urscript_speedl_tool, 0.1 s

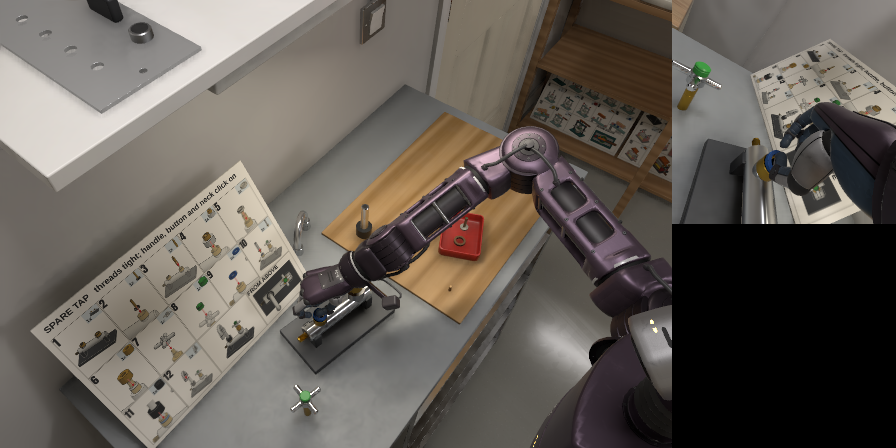R -54 878 465, -27 96 -7, -93 -27 -23, 2, tips 15 28 90, 16 48 91, 5 38 55, -8 34 49, -18 34 44. Base. Camera 965, -1 79 61, 100 1 0

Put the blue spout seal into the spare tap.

speedl(in_tool([0.000, 0.006, -0.019, 0.00, 0.00, 0.00]), a=5)
rq_move(237)
set_thumb([0.000, -0.011, 0.010])
set_index([0.000, 0.000, 0.000])
set_middle([0.000, 0.000, 0.000])
set_ring([0.000, 0.000, 0.000])
set_little([0.000, 0.000, 0.000])
set_base([0.000, 0.000, 0.00])
